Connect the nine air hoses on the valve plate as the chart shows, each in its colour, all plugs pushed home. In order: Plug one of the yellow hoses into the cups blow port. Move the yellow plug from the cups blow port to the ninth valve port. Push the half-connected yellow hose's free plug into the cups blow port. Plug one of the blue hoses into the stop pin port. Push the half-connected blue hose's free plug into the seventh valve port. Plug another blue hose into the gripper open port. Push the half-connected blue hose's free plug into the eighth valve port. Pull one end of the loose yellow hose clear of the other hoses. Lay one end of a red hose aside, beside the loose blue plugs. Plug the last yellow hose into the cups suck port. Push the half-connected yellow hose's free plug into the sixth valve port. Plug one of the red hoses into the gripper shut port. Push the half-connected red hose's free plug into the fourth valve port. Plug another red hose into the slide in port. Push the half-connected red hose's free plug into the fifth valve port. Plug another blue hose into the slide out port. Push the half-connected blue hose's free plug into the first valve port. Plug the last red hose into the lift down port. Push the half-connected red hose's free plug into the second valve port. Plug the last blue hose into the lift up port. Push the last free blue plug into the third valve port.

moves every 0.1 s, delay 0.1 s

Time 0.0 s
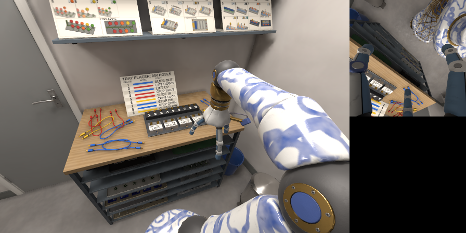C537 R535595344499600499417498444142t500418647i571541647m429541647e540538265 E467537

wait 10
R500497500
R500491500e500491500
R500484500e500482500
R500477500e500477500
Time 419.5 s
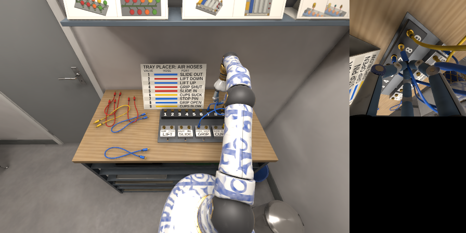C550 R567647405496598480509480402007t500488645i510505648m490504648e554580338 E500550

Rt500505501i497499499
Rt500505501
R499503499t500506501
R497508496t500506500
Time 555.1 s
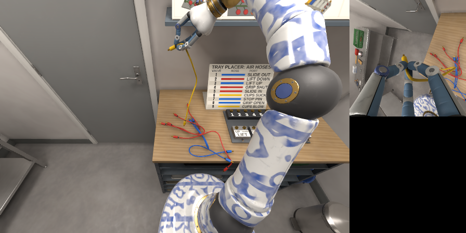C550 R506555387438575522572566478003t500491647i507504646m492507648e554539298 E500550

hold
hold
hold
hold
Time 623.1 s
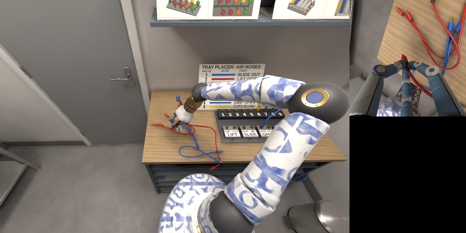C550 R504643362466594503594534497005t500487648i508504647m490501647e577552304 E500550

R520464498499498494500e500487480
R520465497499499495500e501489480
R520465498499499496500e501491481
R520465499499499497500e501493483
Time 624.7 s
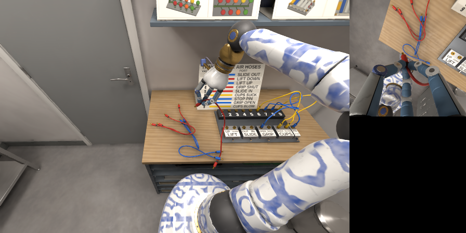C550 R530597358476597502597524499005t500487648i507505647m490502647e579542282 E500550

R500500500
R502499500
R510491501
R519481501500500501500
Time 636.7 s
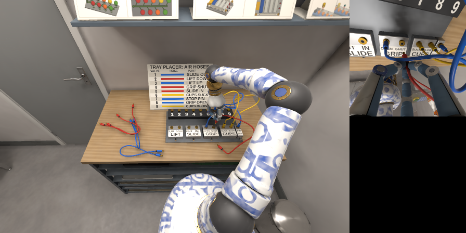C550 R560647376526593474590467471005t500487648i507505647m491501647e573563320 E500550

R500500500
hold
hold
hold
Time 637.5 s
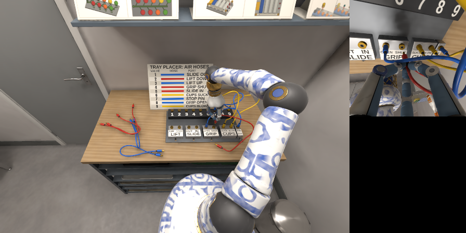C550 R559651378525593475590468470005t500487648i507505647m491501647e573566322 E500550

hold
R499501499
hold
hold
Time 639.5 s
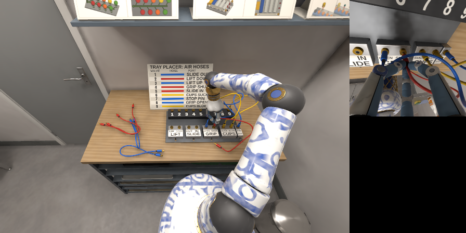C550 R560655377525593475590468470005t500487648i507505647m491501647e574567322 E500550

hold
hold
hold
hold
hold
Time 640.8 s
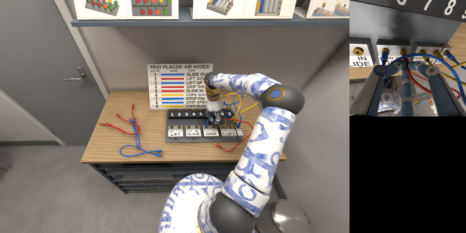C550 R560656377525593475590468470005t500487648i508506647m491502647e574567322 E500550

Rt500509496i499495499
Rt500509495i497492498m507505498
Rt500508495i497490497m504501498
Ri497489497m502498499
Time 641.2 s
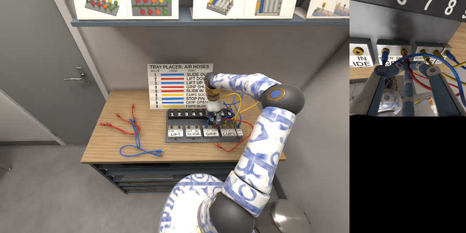C550 R560656377525593475590468470004t500491646i509508648m493508647e574567322 E500550

R500501499502500501500
R501501499505499505500
R501502498508499507500
R502502498509499508500
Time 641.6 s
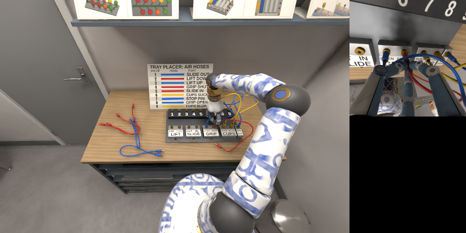C550 R560656377520596481592475469004t500491646i509506648m493506647e577565318 E500550

R501502498507499507500
hold
hold
hold
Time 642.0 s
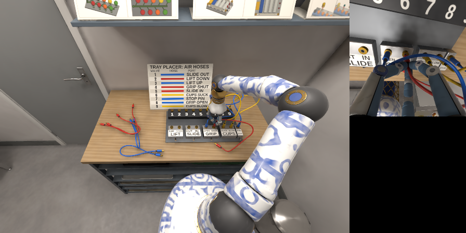C550 R560657376514598488593483468004t500491646i509506648m493506647e580563314 E500550

hold
hold
hold
R500502501
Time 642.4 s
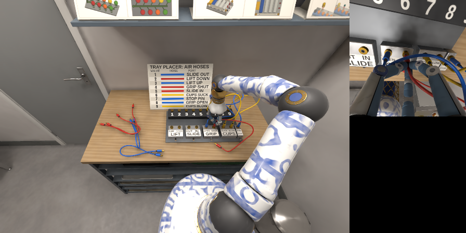C550 R560657376514598488593483468004t500491646i509506648m493506647e580563314 E500550

R499504502
R499505502
R499505501
R500507501
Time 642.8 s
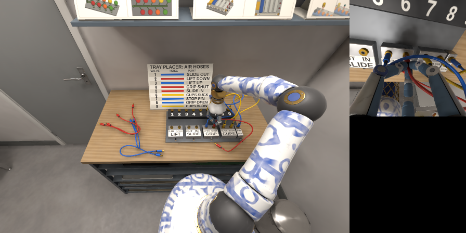C550 R560658377514598487593483468004t500491646i509506648m493506647e580563315 E500550

R500510501
R500510500t500499502i496496498m500496499
R500510499t500497503i495494497m501494499e504507503
R500509500t500498503i493492496m501492498e504506502
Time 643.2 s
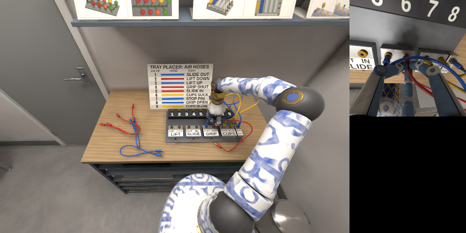C550 R560659377514598488593483468004t500491646i509507648m492505647e581565316 E500550

Rt500496503i493490495m503492497
Ri494490495m506494496
Rt500498500i495489495m508496495
Rt500501498i501500499m501503499
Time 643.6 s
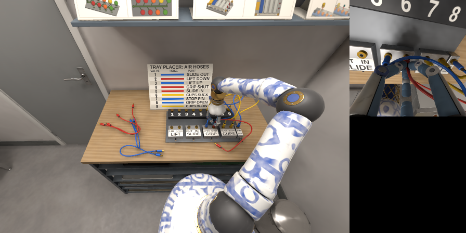C550 R560660377514598488593483468004t500489648i508505647m490501647e581565316 E500550

R500504500t500495498i507503499m496507499
R499501501t500488498i513507499m490511499
R500499500500500500500t500486499i513506499m489511499
R500498500t500488500i507504501m493505500
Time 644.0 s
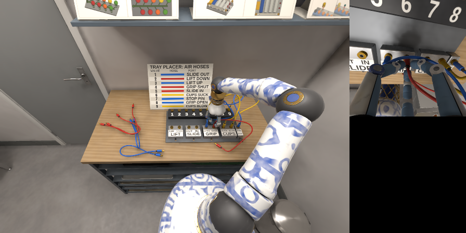C550 R560660377513598488593484468023t500481645i517510645m483510646e581565316 E500550

Rt500492501i501501501m498501501
Rt500504498i490495496m510493496
R500500500t500520492i475486485m525485485
Rt500531483i465480471m535479471
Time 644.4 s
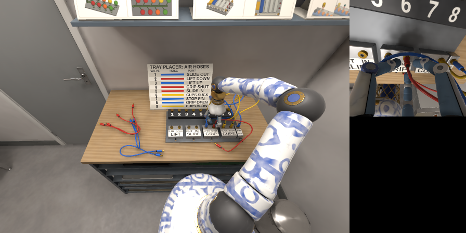C550 R560659377513598488593484468012t500482643i511506642m489506642e581565316 E500550

Rt500493504i507504504m492504504
R499498500t500489506i507506506m494505505
R499495500t500492505i503503504m498502503
R500495499t500495503i507505503m494504503
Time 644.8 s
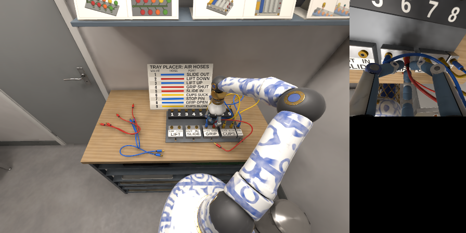C550 R559658377513598488593484468017t500481645i513508645m486508645e581564315 E500550

R500495499t500497503i505503502
R500494500t500496503
R500494500t500497502
R500494500
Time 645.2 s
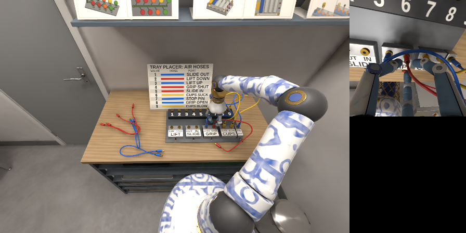C550 R560656377513598488593483468026t500478648i518510647m482510646e581563315 E500550

R500494500t500498500
R499494500
R499494500t500499499
R500494500t500500499
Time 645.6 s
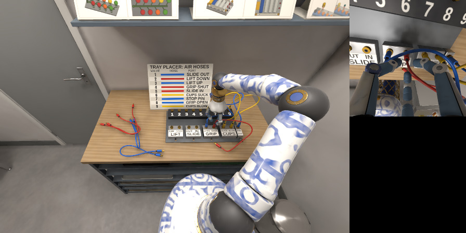C550 R559654377513598488593483468027t500477648i518511647m482510646e580562314 E500550

R500494500500499499500t500501499
R500494500t500502500
R500494499
R500494499t500501500
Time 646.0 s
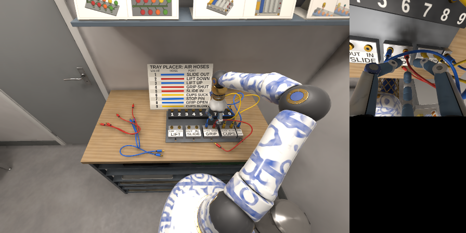C550 R559651377514598488593483469026t500479647i518511647m482510646e579560313 E500550

R500494499
R500495500e502501499
R500495500
R500494500
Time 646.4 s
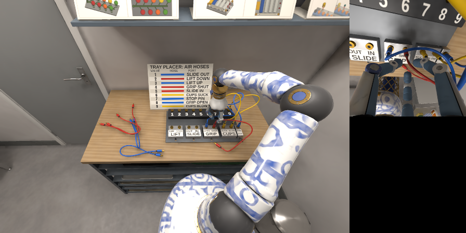C550 R559649377514598488593483469026t500479647i518511647m482510646e579560312 E500550

R499494500
R499494500
R499494500
R500494500
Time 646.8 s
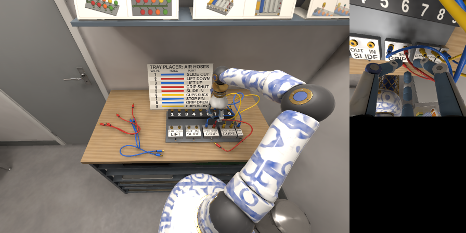C550 R559646377514598488593483469026t500479647i518511647m482510646e579559312 E500550

R500494500
R500494500
R500494500
R500494500
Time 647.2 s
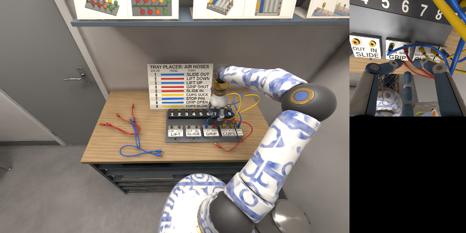C550 R559644377514598488593483469026t500479647i518511647m482510646e578558311 E500550

R500495500
hold
hold
hold
R500500479502504502500t500498500i502501500m498502500e506488480
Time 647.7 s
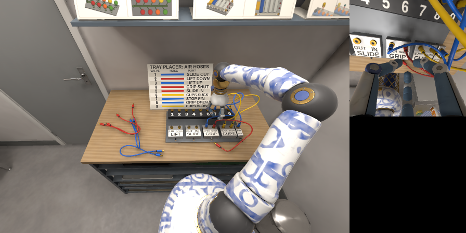C550 R559642377514598488593482469026t500479647i518511647m482510646e578557311 E500550

R499500459505507504500e509476459
R500504450506508504500m498501500e507473452
R500512452505509505500e504478456
R501522456504508505500e503485463
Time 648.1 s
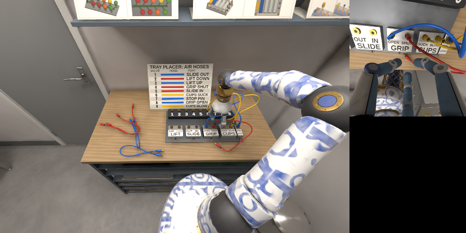C550 R559644361509599494591489459030t500477647i520512647m480511646e580548293 E500550

R502529457504507505500e503490470
R502533460504507504500e504494477
R502532463503507504500
R501526470502505504500
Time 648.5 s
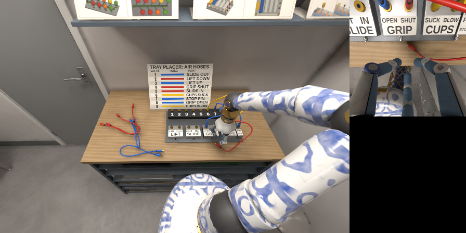C550 R559657344503600499586497449030t500477647i520512647m480511646e581544283 E500550

R500517478502504503500
R500509488
hold
hold
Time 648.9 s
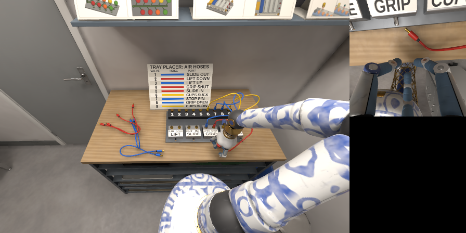C550 R560663336500600502584501445030t500477647i520512647m480511646e581543281 E500550

hold
hold
R501501504500492500500
R502503508500484499500e513510506
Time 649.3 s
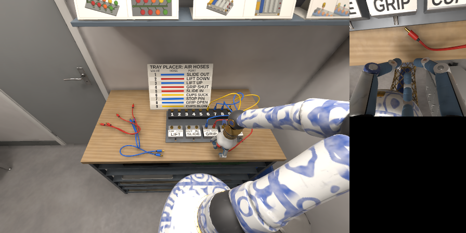C550 R560663336499600502586501449030t500477647i520512647m480511646e582544281 E500550

R503504509500480499500
R503504508500480499500
R504504508500480499500
R504504509500480499500
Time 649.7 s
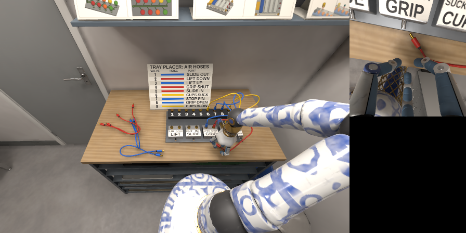C550 R561665340500600501597500476030t500477647i520512647m480511646e588549284 E500550

R504504509500480499500e512513507
R503504509500480499500e512513507
R503505509500480499500e511513508
R504505509500480499500e509512508
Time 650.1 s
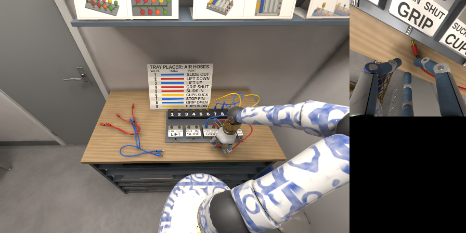C550 R562667345501600501600499505030t500477647i520512647m480511646e592554287 E500550

R504505509500480499500e508512507
R503505508500482499500e508512507
R501511506500486499500
R501518504500491499500
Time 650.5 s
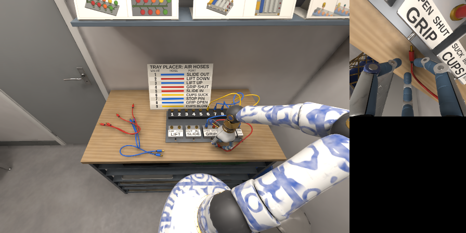C550 R563670348502600501595498531030t500477647i520512647m480511646e596559291 E500550

R500519498
R499514491
R497508483
R496502480e500495491
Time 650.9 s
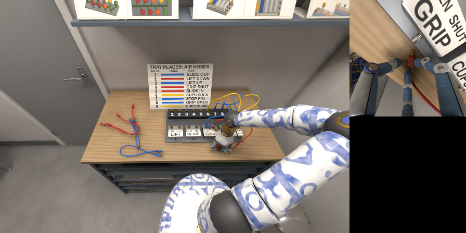C550 R562677345502600501594497534030t500477647i520512647m480511646e596561293 E500550

R497491486
R498481494
R499476499
R500477500
